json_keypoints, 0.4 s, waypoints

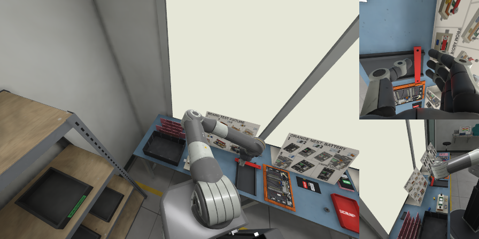R 294 -436 124, 17 -17 -97, 75 -62 24, 38, tips 0 -31 174, 30 30 177, 0 30 177, -30 30 177. Base. Camera 15 135 1061, 62 -19 -76, -29 -96 0
{"arm": {"points": [273.7, -414.6, 240.2, 272.8, -417.7, 116.8, 315.8, -453.5, 130.8], "thumb": [0.0, -30.9, 174.4], "index": [30.3, 30.3, 177.3], "middle": [0.0, 30.1, 177.4], "ring": [-30.3, 29.9, 177.3]}, "base": [0.0, 0.0, 0.000]}

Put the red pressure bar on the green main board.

{"arm": {"points": [261.5, -507.9, 212.4, 236.2, -488.7, 92.1, 288.0, -529.0, 92.7], "thumb": [0.0, -35.5, 175.4], "index": [30.3, 33.9, 177.7], "middle": [0.0, 33.5, 177.7], "ring": [-30.3, 33.3, 177.9]}}
